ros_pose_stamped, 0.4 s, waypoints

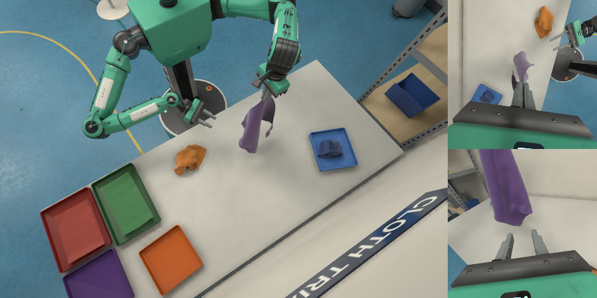R 537 -87 988, 76 53 -37, 57 -82 0, 39. L 686 69 1264, 0 -13 -99, -100 1 0, 2. Base. Camera 1021 -304 2015, -31 18 -94, 53 85 -1
right_pose: {position: {x: 0.5373, y: -0.0871, z: 0.9880}, orientation: {x: -0.791, y: -0.247, z: -0.533, w: 0.170}}
right_gripper: {position: 0.0393}
left_pose: {position: {x: 0.6862, y: 0.0690, z: 1.2638}, orientation: {x: 0.704, y: -0.707, z: 0.046, w: 0.048}}
left_gripper: {position: 0.0016}
base: {forward: 0.0000, left: 0.0000, turn_left: 0.000}

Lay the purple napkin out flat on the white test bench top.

right_pose: {position: {x: 0.5424, y: -0.0465, z: 0.9808}, orientation: {x: -0.765, y: -0.173, z: -0.607, w: 0.127}}
left_pose: {position: {x: 0.6863, y: 0.0693, z: 1.2638}, orientation: {x: 0.704, y: -0.707, z: 0.046, w: 0.049}}
left_gripper: {position: 0.0003}
base: {forward: 0.0000, left: 0.0001, turn_left: 0.000}
